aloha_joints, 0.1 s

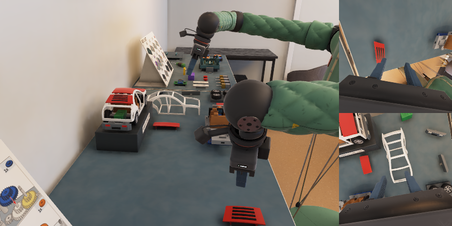R joints 96 19 -87 107 -102 88 -104, 717 137 1041, 33 8 -94, 22 -97 0, 50. L joints 75 110 -78 105 121 -88 -5, 433 747 981, 1 -45 -89, 1 -89 45, 50. Torso joints 602. Camera 418 1312 1336, 29 -88 -38, -95 -32 1
[1.313, 1.913, -1.358, 1.838, 2.104, -1.543, -0.080, 0.45, 1.683, 0.328, -1.522, 1.865, -1.781, 1.529, -1.824, 0.45, 0.602]

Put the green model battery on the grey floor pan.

[1.301, 1.946, -1.375, 1.791, 2.116, -1.506, -0.063, 0.45, 1.674, 0.346, -1.526, 1.785, -1.781, 1.505, -1.925, 0.47, 0.602]
